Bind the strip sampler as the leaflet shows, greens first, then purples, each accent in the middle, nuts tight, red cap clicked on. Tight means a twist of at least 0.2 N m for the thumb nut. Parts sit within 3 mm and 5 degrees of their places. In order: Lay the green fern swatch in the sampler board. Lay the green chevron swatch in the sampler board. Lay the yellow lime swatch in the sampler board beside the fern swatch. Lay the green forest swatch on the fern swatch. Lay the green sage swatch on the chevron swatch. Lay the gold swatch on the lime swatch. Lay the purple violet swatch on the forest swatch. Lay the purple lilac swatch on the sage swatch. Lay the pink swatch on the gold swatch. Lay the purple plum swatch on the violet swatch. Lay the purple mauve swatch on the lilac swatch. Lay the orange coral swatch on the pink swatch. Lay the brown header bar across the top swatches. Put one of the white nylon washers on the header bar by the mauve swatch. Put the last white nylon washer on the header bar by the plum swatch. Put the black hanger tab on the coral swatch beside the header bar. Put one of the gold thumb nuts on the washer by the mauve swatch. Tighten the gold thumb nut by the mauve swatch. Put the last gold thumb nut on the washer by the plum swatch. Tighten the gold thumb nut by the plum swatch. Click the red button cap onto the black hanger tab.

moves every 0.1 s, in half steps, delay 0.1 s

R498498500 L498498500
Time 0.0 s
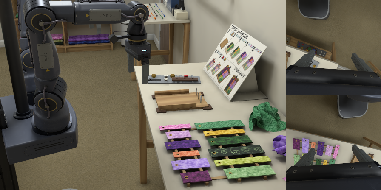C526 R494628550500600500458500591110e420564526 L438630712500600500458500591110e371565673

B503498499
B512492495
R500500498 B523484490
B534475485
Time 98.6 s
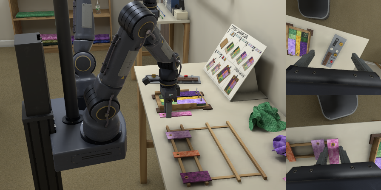C526 R523678568500600500488500599031e495568516 L509630689500600500471500596110e437565659

R505498508500490500500
R510498519500476500500
R517498532500456500500
R524498544500438500500
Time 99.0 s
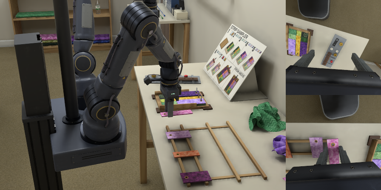C526 R526678573500600500466500594031e498570518 L509630689500600500471500596110e437565659

R532498555500422500500
R534498563500412500500e563534526
R537498567500406500500
R539498568500404500500
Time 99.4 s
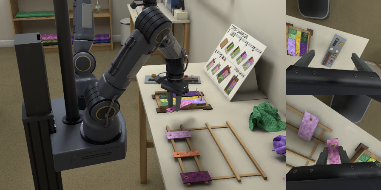C526 R533678584500600500422500563031e510576523 L509630689500600500471500596110e437565659

R539498570502404498500
R539498570502402498500
R537498569502402500500
R539498570500402500500
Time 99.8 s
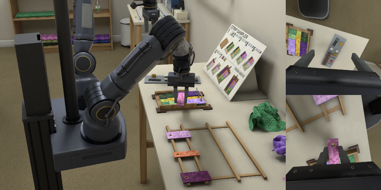C526 R541678599500600500400500498031e522585531 L509630689500600500471500596110e437565659

R539498568500404498500e549556543
R539498570500402498500
R539498567502404500500
R539498568502402500500
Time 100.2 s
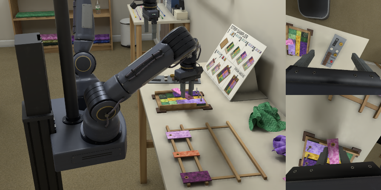C526 R549678613500600500423499436031e531596541 L509630689500600500471500596110e437565659

R539498568502402498500
R537498567500404498500
R534498563500412498500
R529500551500426498500
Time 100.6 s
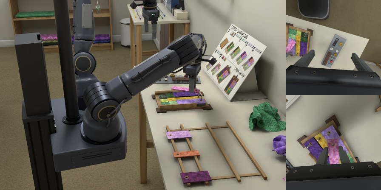C526 R557678627500600499479499402031e534606553 L509630689500600500471500596110e437565659

R522508538502442500500
R515518525502460500500
R507524513502478500500e510530515
R500522504
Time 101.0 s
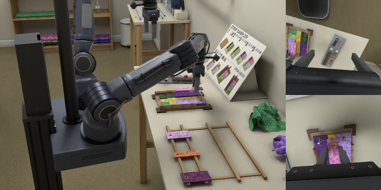C526 R561681634500600500511500401031e535613560 L509630689500600500471500596110e437565659

R500514498
hold
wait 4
R498498496
hold
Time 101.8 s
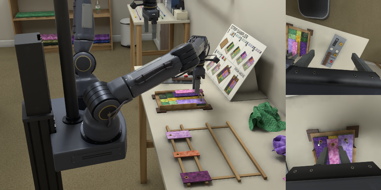C526 R561683633500600500511500401031e536614559 L509630689500600500471500596110e437565659

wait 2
R498502498500498500500
R498504498
R500508498
R500512498
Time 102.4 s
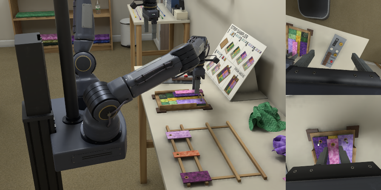C526 R561683633500600500512500401031e536614559 L509630689500600500471500596110e437565659

R500520498
R498524498
R498522498
R498516498500500500514
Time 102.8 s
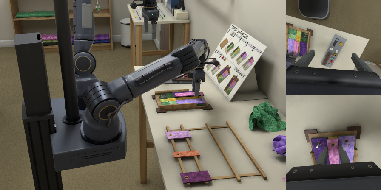C526 R561688633500600500512500401031e537616560 L509630689500600500471500596110e437565659

R498510498500500500506
hold
hold
hold
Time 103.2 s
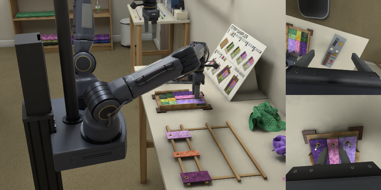C526 R561690633500600500512500401039e537617560 L509630689500600500471500596110e437565659

hold
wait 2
R500480498
R500462496
R497438490500504498500
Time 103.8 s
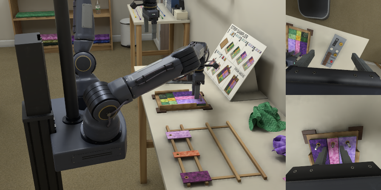C526 R561686633500600500512500401037e537615560 L509630689500600500471500596110e437565659

R495426474500514500523
R488442435500540500500
R483470389500566500500e498446396
R479492365500580500500
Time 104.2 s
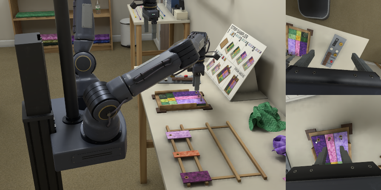C526 R559676621501600500486500401037e535604547 L509630689500600500471500596110e437565659

R478500361500584500500
R474504360500586502500
R474506358500586502500
R476506360500586502500
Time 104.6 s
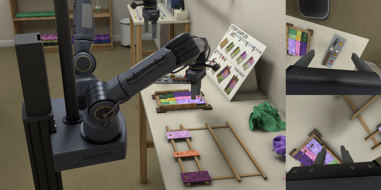C526 R555676597501600500438501421057e527592524 L509630689500600500471500596110e437565659

R478506357500588500500e433450408
R476504360500586500500
R476504360500584502500
R476504360500586502500
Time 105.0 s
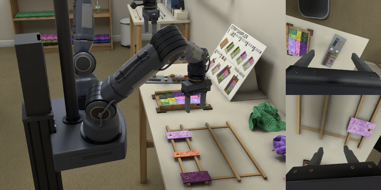C526 R551677568501600501404501471060e511581507 L509630689500600500471500596110e437565659

R476506364498584502500
R476506364498584502500
R476504362500584500500
R476504364500584500500
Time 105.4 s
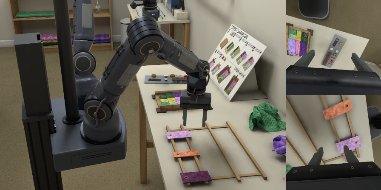C526 R546679536500600501408500538060e493573500 L509630689500600500471500596110e437565659

R476504364498584500500
R476504362498584500500
R477504366500582500500
R477504374500578500500
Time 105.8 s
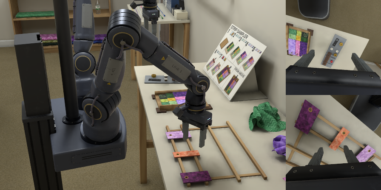C526 R541680512500600500439500579060e482570500 L509630689500600500471500596110e437565659

R480506383500572500500
R483516407498556500500
R488526437498538500500
R493530467500522500500
